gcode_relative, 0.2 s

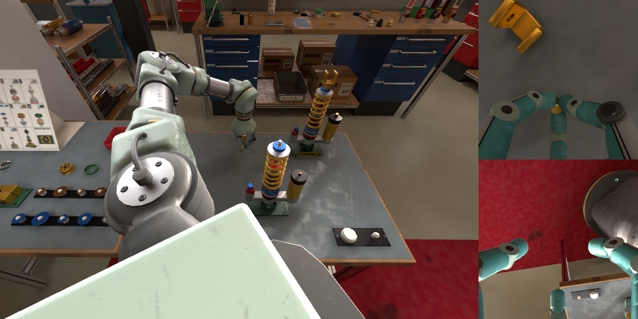R 335 -372 1131, 0 0 -100, -34 94 0, 73, tips 0 -44 146, 39 22 146, -38 22 146. L 366 589 792, 0 0 -100, 94 -33 0, 7, tips 0 9 146, 10 -5 146, -13 -7 146. Base. Head 61 48. Camera 62 70 1370, 32 59 -74, 88 -48 0

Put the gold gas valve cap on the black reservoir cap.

T1 G91 G1 X0.2 Y-0.3 Z-0.1 A0.0 B0.0 C0.0 S72.8
T2 G91 G1 X18.6 Y-29.5 Z27.2 A0.0 B0.0 C0.2 S0.0
